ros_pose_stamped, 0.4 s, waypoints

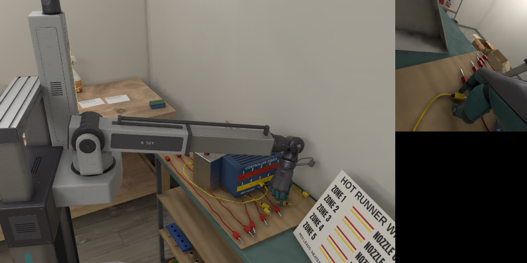R 785 -58 877, 11 4 -99, -69 -71 -11, 11, tips 15 26 122, 15 70 123, 7 35 82, -9 31 76, -17 31 67. Base. Camera 249 -1257 1884, 13 87 -48, 99 -14 1
pose: {position: {x: 0.7850, y: -0.0580, z: 0.8766}, orientation: {x: -0.924, y: 0.378, z: -0.045, w: 0.040}}
gripper: {position: 0.0109}
thumb: {thumb_x: 0.0149, thumb_y: 0.0265, thumb_z: 0.1218}
index: {index_x: 0.0152, index_y: 0.0696, index_z: 0.1230}
middle: {middle_x: 0.0068, middle_y: 0.0350, middle_z: 0.0821}
ring: {ring_x: -0.0088, ring_y: 0.0309, ring_z: 0.0763}
little: {little_x: -0.0173, little_y: 0.0308, little_z: 0.0666}
base: {forward: 0.0000, left: 0.0000, turn_left: 0.000}

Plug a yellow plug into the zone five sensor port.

pose: {position: {x: 0.7853, y: -0.0583, z: 0.8785}, orientation: {x: -0.924, y: 0.378, z: -0.045, w: 0.040}}
gripper: {position: 0.0101}
thumb: {thumb_x: 0.0151, thumb_y: 0.0258, thumb_z: 0.1216}
index: {index_x: 0.0152, index_y: 0.0683, index_z: 0.1229}
middle: {middle_x: 0.0066, middle_y: 0.0364, middle_z: 0.0866}
ring: {ring_x: -0.0091, ring_y: 0.0315, ring_z: 0.0773}
little: {little_x: -0.0177, little_y: 0.0324, little_z: 0.0711}
base: {forward: 0.0000, left: -0.0002, turn_left: 0.000}
